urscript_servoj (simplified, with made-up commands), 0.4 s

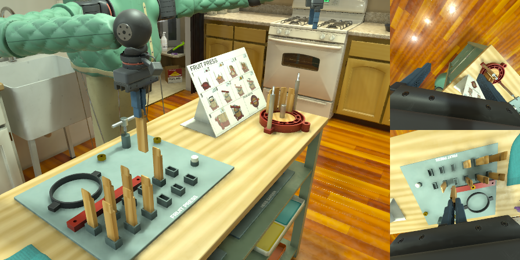R joints 91 68 -83 90 -90 97 17, 789 -582 272, 0 0 -100, 8 -100 0, 5. L joints 97 61 -82 90 93 -104 60, 809 490 364, 0 0 -100, 51 -86 0, 110. Torso joints 701. Base. Camera 1396 -1097 615, -57 69 -45, 77 63 0
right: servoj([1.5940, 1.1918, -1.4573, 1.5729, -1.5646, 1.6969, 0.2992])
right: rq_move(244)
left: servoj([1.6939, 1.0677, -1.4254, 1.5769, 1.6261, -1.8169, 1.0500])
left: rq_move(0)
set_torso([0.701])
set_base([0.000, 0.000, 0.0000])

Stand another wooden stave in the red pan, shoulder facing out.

right: servoj([1.6643, 1.0996, -1.4370, 1.6384, -1.5165, 1.7759, 0.1828])
right: rq_move(255)
left: servoj([1.6977, 1.0664, -1.4239, 1.5750, 1.6275, -1.8215, 1.0497])
set_torso([0.697])
set_base([0.000, 0.000, -0.0004])
